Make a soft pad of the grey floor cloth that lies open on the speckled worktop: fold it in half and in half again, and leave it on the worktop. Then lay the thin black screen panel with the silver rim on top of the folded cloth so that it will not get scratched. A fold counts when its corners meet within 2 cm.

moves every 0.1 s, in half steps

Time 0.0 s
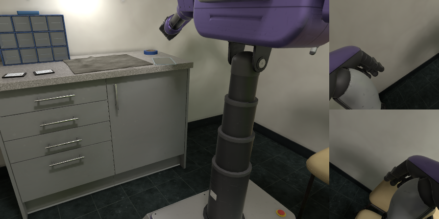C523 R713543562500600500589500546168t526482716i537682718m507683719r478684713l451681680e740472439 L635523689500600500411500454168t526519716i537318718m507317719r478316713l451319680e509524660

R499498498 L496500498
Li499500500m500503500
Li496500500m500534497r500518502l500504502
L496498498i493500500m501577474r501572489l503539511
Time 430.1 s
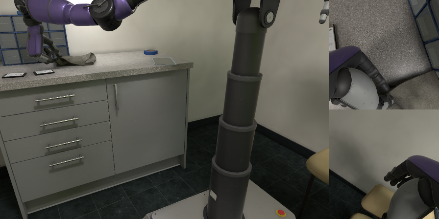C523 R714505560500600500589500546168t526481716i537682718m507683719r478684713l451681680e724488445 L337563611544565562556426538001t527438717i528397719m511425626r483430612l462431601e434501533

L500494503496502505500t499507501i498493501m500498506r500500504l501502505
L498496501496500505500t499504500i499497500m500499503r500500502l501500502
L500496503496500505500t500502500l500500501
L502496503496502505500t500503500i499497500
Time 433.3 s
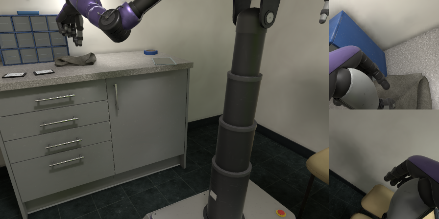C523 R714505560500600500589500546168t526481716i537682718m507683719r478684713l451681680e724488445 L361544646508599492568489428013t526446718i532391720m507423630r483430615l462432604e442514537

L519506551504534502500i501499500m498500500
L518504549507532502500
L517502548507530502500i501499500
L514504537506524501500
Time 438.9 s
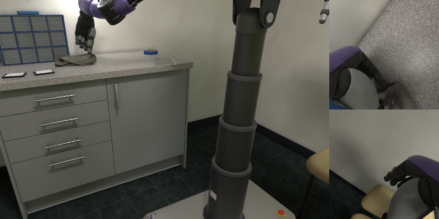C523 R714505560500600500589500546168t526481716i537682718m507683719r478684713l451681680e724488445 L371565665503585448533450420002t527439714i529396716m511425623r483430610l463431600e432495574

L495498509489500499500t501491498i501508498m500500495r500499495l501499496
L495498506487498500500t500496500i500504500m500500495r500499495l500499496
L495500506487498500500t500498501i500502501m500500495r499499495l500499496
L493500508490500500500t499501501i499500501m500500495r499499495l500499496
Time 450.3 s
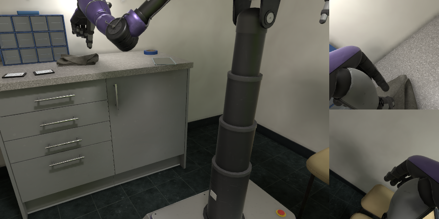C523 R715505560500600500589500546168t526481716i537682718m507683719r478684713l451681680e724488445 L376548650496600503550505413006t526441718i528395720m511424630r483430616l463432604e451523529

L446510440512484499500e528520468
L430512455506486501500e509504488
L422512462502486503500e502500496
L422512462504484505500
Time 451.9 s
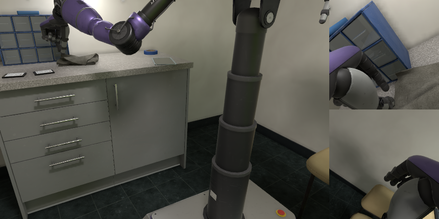C523 R714505560500600500589500546168t526481716i537682718m507683719r478684713l451681680e724488445 L338553629484598514570521432006t526441718i528395720m511424630r483430616l463432604e456527521

L488518520504500502500
L485526527505500504500m499500500
L482528526504500505500
L484526525505500506500
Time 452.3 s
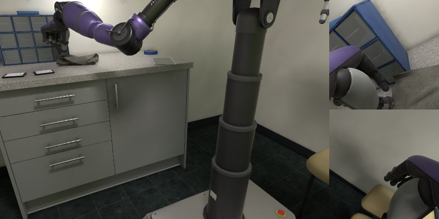C523 R714505560500600500589500546168t526481716i537682718m507683719r478684713l451681680e724488445 L335559635483597517569524432006t526441718i528395720m510424630r483430616l463432604e456528525

L486522524505500506500
L489522516i501500500
L494520505
L496520498
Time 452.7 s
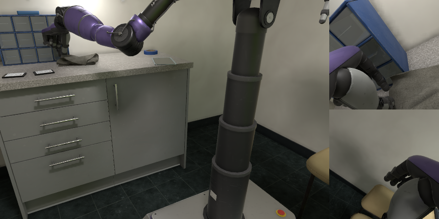C523 R715505560500600500589500546168t526481716i537682718m507683719r478684713l451681680e724488445 L333563638481596518569526432006t526441718i529395720m510424630r483430616l463432604e457529528

L498518497
L499514496
L501512494
L501506492
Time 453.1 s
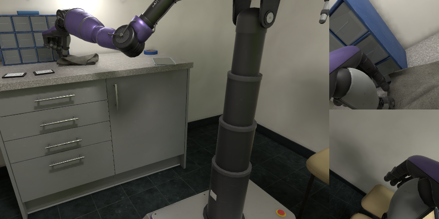C523 R715505560500600500589500546168t526481716i537682718m507683719r478684713l451681680e724488445 L334566637481596519569527433006t526441718i529395720m510424630r483430616l463432604e459530527

L501502489i499500500e519516495
L501500489
L503502490
L501502492i499500500m501500500
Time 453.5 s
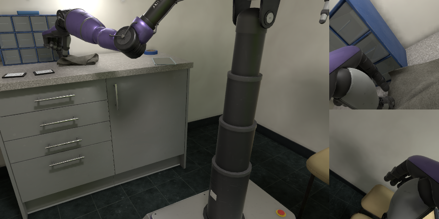C523 R715505560500600500589500546168t526481716i537682718m507683719r478684713l451681680e724488445 L335566635480596519569528433005t526441718i528395720m510424630r483430616l463432604e460532526

L503502490
L503502490
L503502490
hold
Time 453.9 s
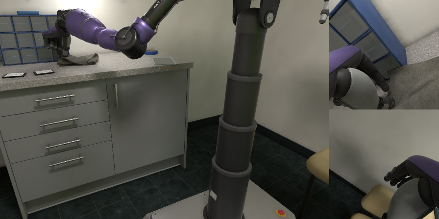C523 R715505560500600500589500546168t526481716i537682718m507683719r478684713l451681680e724488445 L336566633480596519569527433005t526441718i528395720m511424630r483430616l463432604e461532524

L498500497t500501500
hold
hold
L500502497
L504502495
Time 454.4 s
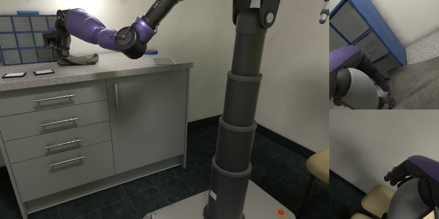C523 R715505560500600500589500546168t526481716i537682718m507683719r478684713l451681680e724488445 L336566633480596519569527433006t526441718i528395720m511424630r483430616l463432604e461532524

L505502491
L505502491
L504502492
L504502492502502499500
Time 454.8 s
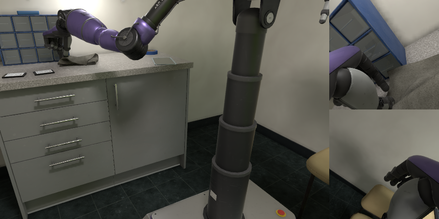C523 R715505560500600500589500546168t526481716i537682718m507683719r478684713l451681680e724488445 L338566631480596519569527433006t526441718i528395720m511424630r483430616l463432604e463533522

L504502492
L504502492
hold
Lt500502500
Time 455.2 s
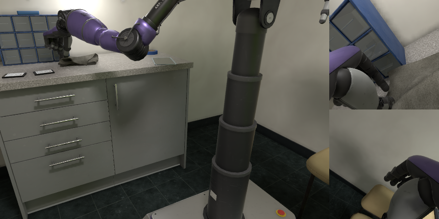C523 R715505560500600500589500546168t526481716i537682718m507683719r478684713l451681680e724488445 L339566630480596520568528432005t526441718i528395720m511424630r483430616l463432604e464533520

hold
hold
L498488497
L498476497
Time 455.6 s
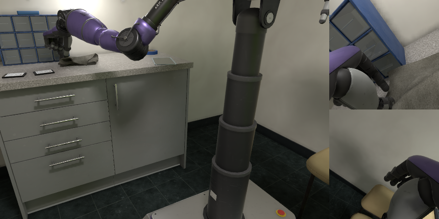C523 R715505560500600500589500546168t526481716i537682718m507683719r478684713l451681680e724488445 L339566630481596520568527432006t526442717i528395720m511424630r483430616l463432604e463533520

L500468497t499500500
L506468501499502498500t500504500i499495500e500500503
L519466505495504496500t500512500i499487500
L533468510491508492500t501518500i499480500
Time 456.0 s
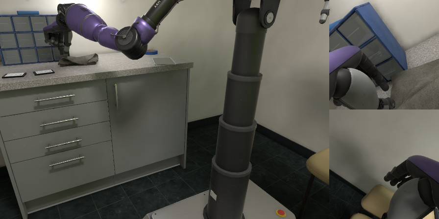C523 R715505560500600500589500546168t526481716i537682718m507683719r478684713l451681680e724488445 L341558630481596519568526431014t526447717i527391720m511424630r483430616l463432604e462532520

L549466515487514490500t500514500
L563466519485518487500t500508500
L569468527483520485500
L568472536483520485500e462470519
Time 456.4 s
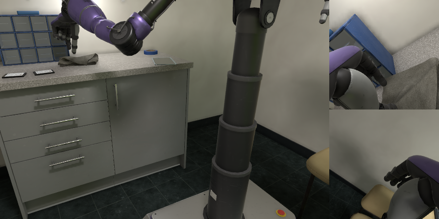C523 R715505560500600500589500546168t526481716i537682718m507683719r478684713l451681680e724488445 L355551634490599510561515422036t526461717i527375720m511424630r483430616l463432604e456526518

L560480552482518486500e457470539
L554490567480518490500e453468554
L548494574478518492500e455470570
L546496576479518493500e475490595
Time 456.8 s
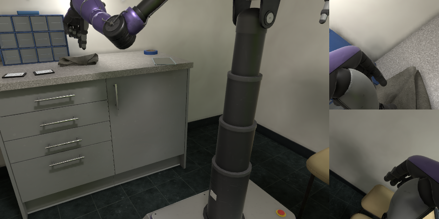C523 R715505560500600500589500546168t526481716i537682718m507683719r478684713l451681680e724488445 L369548647496600497551499414036t526461718i527375720m511424630r483430616l463432604e447520528

L540496571484516495500e484496593
L530500565486512498500e480486576
L519504561488510497500e479480564
L513508559489508499500
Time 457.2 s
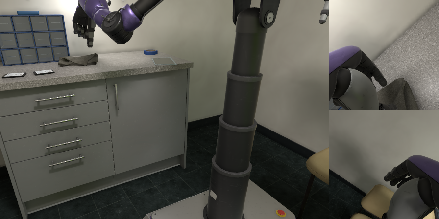C523 R715505560500600500589500546168t526481716i537682718m507683719r478684713l451681680e724488445 L376548661498599484542487410036t526461718i527375720m511424630r483430616l463432604e443516546

L510508553492508499500
L509506541496506501500
L503502520500502503500
L498500504
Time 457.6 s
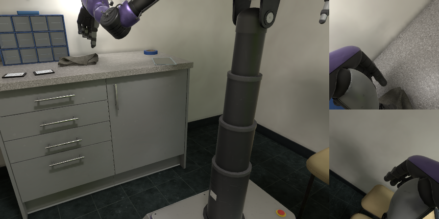C523 R715505560500600500589500546168t526481716i537682718m507683719r478684713l451681680e724488445 L379550669498597477538480410036t526461718i527375720m511424630r483430616l463432604e439512555

hold
hold
L486506495493502498500
L474514490481502495500
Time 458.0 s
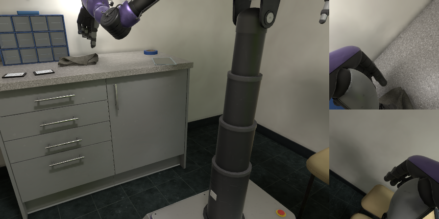C523 R715505560500600500589500546168t526481716i537682718m507683719r478684713l451681680e724488445 L378550669497598478538481409036t526461718i527375720m511424630r483430616l463432604e439511555

L467518487474502495500
L466520486472504496500
L466518486474504495500
L469516486478502497500
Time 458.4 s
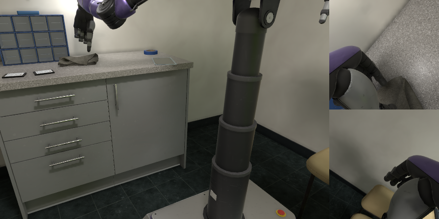C523 R714505560500600500589500546168t526481716i537682718m507683719r478684713l451681680e724488445 L372554665502591459534461415036t526461718i527375720m511424630r483430616l463432604e433499567

L478514492486502501500
L488514494494502505500
L495514496
L496514498
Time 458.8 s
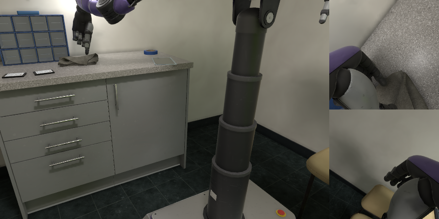C523 R714505560500600500589500546168t526481716i537682718m507683719r478684713l451681680e724488445 L369558663503586449532451419036t526461718i527375720m511424630r483430616l463432604e432495572

L497516500
L497518500
L497518500
L497516500
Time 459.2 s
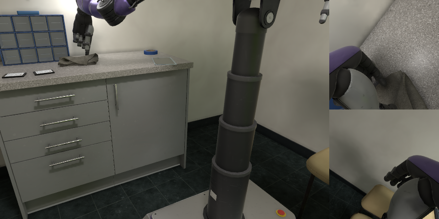C523 R714505560500600500589500546168t526481716i537682718m507683719r478684713l451681680e724488445 L368561663502586450533452419036t526461718i527375720m511424630r483430616l463432604e432497571

L500514500
L501510502
L504506502
L507502502
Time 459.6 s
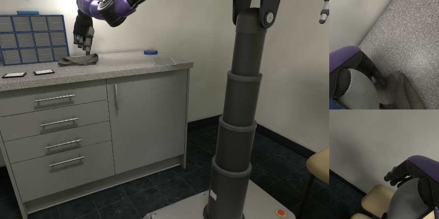C523 R715505560500600500589500546168t526481716i537682718m507683719r478684713l451681680e724488445 L369564663502586450533452419036t526461718i527375720m511424630r483430616l463432604e433499570

L507500502
L507500502
L507502502
L506502501i499500500
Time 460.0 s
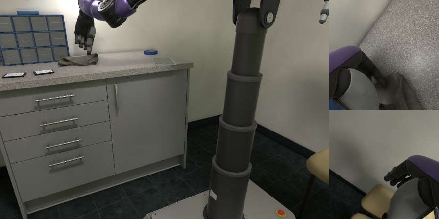C523 R715505560500600500589500546168t526481716i537682718m507683719r478684713l451681680e724488445 L371564664501587450533452418036t526461718i527375720m511424630r483430616l463432604e434500570

L506500501
L506500501
hold
L500502500
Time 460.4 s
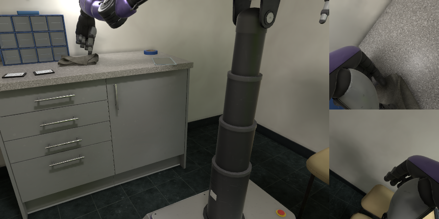C523 R715505560500600500589500546168t526481716i537682718m507683719r478684713l451681680e724488445 L373564664501587450533452419036t526461718i526375720m511424630r483430616l463432604e434500570

hold
hold
L499488498
L499476498
L500470497i500500499
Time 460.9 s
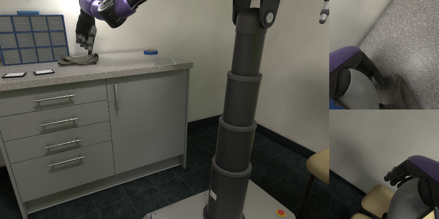C523 R714505560500600500589500546168t526481716i537682718m507683719r478684713l451681680e724488445 L373561664501587450533452418036t526461718i526375720m511424630r483430616l463432604e433499570

L498470494502498499500t500494500i500505500
L499472488505498496500
L501474482511500494500t500494500
L502476473521500494500t500499500
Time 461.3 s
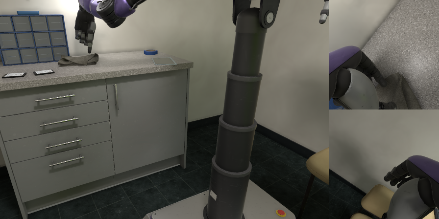C523 R714505560500600500589500546168t526481716i537682718m507683719r478684713l451681680e724488445 L374555662502589454533456416028t527456718i526379720m511424630r483430616l463432604e433500565

L505478464527500492500t500494499i501507499m500500498r500500498l500499498
L505482458531500491500t500499500i500504500m500500501r500500499l500499500
L505484458533500490500t500495499i500506499m500500499r500500498l500500499e537558436
L506486455531500488500t500502500i499499500m500499502r500500501l501500501e542558443
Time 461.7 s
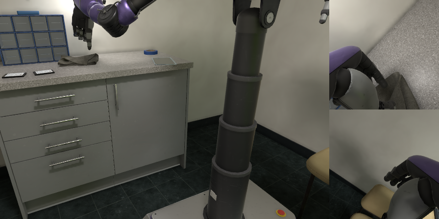C523 R715505560500600500589500546168t526481716i537682718m507683719r478684713l451681680e724488445 L376550656505597477531477408023t526452717i527383719m511424629r483430615l462431603e439511548

L505488448530500490500t500501501
L501492433531502494500
L499496417532504498500
L496502407531506501500
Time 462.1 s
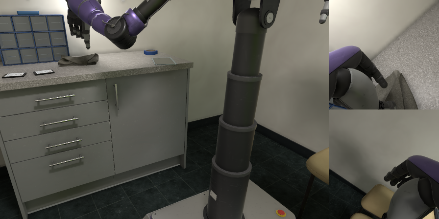C523 R714505560500600500589500546168t526481716i537682718m507683719r478684713l451681680e724488446 L377548643505600502528501404025t526453718i526382719m511424630r483430616l463431604e451524530

L495504405530508502500i500501500m499500500e572552429
L493508406530508502500e572546439
L491512411527506502500e570542450
L490522422526506500500i500501500m499500500e568548490
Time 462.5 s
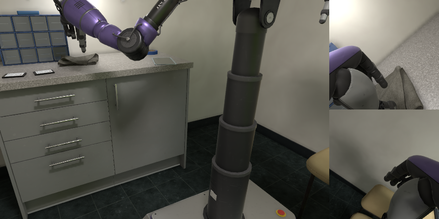C523 R715505560500600500589500546168t526481716i537682718m507683719r478684713l451681680e724488445 L375548625499597526522526406025t526453718i527382719m511424630r483430616l463431604e467534516

L489534437523506500500e563550517
L488546449520506500500i501500500e554542524
L484548454519506498500m499500500e542532515
L485542458516504501500e533526517
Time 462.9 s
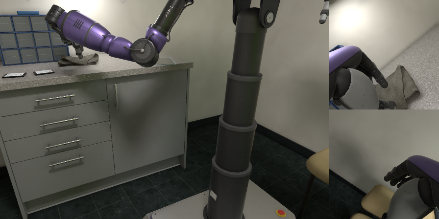C523 R714505560500600500589500546168t526481716i537682718m507683719r478684713l451681680e724488445 L374555614498589545516545412024t526453718i528382719m510424630r483430616l463431604e478543519

L487534464511502501500m499500500e528520514
L494520482504502499500m499500500
Li501500500
Lm498500500
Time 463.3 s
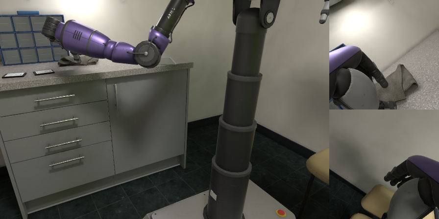C523 R715505560500600500589500546168t526481716i537682718m507683719r478684713l451681680e724488445 L372560609499585552514552416024t526453718i529383719m509424630r483430616l463431604e480545521

hold
Li501500500m498500500
Li501500500
Lm498500500
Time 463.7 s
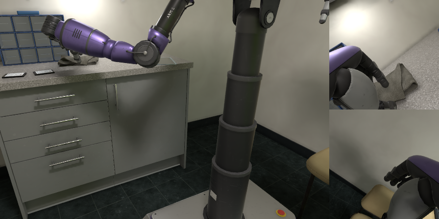C523 R715505560500600500589500546168t526481716i537682718m507683719r478684713l451681680e724488445 L372560609499586550515550415024t526453718i532383720m507424630r483430616l463431604e480544521

hold
L496502498
Lm498500500
Li500499500
Lm498500500
L496500501t500509499i503491500m498500500
